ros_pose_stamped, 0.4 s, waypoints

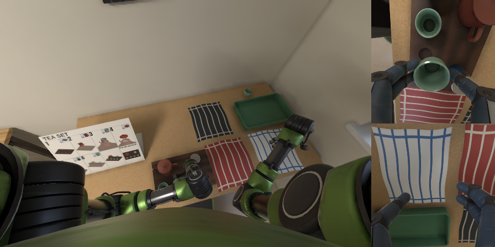R 392 -492 943, 0 0 -100, -31 95 0, 77, tips 0 -48 145, 12 47 147, -12 47 147. L 229 -23 888, 1 0 -100, 95 32 1, 46, tips 0 32 145, 12 -31 146, -12 -32 146. Base. Camera 97 0 1655, 48 1 -87, 2 -100 0
right_pose: {position: {x: 0.3920, y: -0.4916, z: 0.9426}, orientation: {x: -0.155, y: 0.988, z: 0.001, w: 0.000}}
right_gripper: {position: 0.0771}
right_thumb: {thumb_x: 0.0000, thumb_y: -0.0476, thumb_z: 0.1452}
right_index: {index_x: 0.0115, index_y: 0.0467, index_z: 0.1466}
right_middle: {middle_x: -0.0115, middle_y: 0.0466, middle_z: 0.1467}
left_pose: {position: {x: 0.2289, y: -0.0228, z: 0.8882}, orientation: {x: 0.581, y: 0.814, z: 0.004, w: 0.002}}
left_gripper: {position: 0.0461}
left_thumb: {thumb_x: 0.0000, thumb_y: 0.0316, thumb_z: 0.1452}
left_index: {index_x: 0.0115, index_y: -0.0309, index_z: 0.1460}
left_middle: {middle_x: -0.0115, middle_y: -0.0323, middle_z: 0.1463}
base: {forward: 0.0000, left: 0.0000, turn_left: 0.000}

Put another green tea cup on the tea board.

right_pose: {position: {x: 0.3917, y: -0.4914, z: 0.9429}, orientation: {x: -0.155, y: 0.988, z: 0.001, w: 0.000}}
right_gripper: {position: 0.0775}
right_thumb: {thumb_x: 0.0000, thumb_y: -0.0479, thumb_z: 0.1452}
right_index: {index_x: 0.0115, index_y: 0.0466, index_z: 0.1466}
right_middle: {middle_x: -0.0115, middle_y: 0.0470, middle_z: 0.1467}
left_pose: {position: {x: 0.2096, y: -0.0338, z: 0.8338}, orientation: {x: 0.592, y: 0.806, z: -0.002, w: 0.000}}
left_gripper: {position: 0.0314}
left_thumb: {thumb_x: 0.0000, thumb_y: 0.0229, thumb_z: 0.1435}
left_index: {index_x: 0.0115, index_y: -0.0244, index_z: 0.1447}
left_middle: {middle_x: -0.0115, middle_y: -0.0244, middle_z: 0.1447}
